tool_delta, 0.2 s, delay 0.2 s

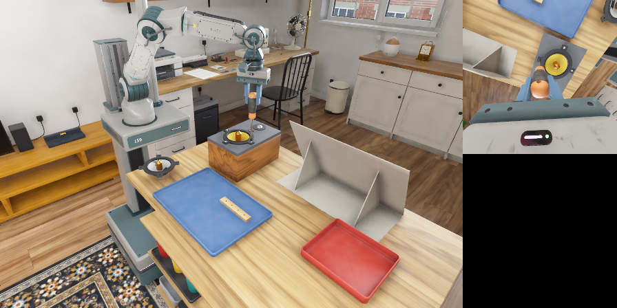R 79 397 1009, 1 100 0, -92 1 38, 31. Base. Camera 718, 0 53 85, 100 0 0

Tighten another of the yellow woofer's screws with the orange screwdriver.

R500499505499501559491
